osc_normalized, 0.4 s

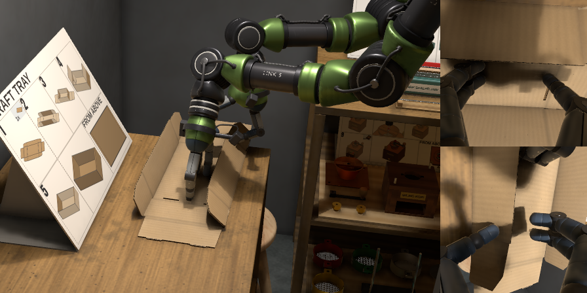R 500 -26 861, 39 30 -87, 89 12 44, 38, tips 0 -27 128, 12 28 131, -12 28 131. L 542 126 839, 4 -2 -100, 11 99 -1, 81, tips 0 50 145, 12 -47 147, -12 -47 147. Camera 404 1418 1642, 6 -87 -48, -99 -10 6

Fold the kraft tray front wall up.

[-0.178, 0.024, 0.107, 0.011, -0.088, -0.004, 0.44, 0.000, -0.002, 0.006, 0.000, 0.000, 0.000, 0.000, 0.000, 0.000, 0.003, 0.001, -0.002, 0.000, 0.000, 0.000, -0.04, 0.000, -0.010, 0.005, 0.000, 0.000, 0.000, 0.000, 0.000, 0.000]
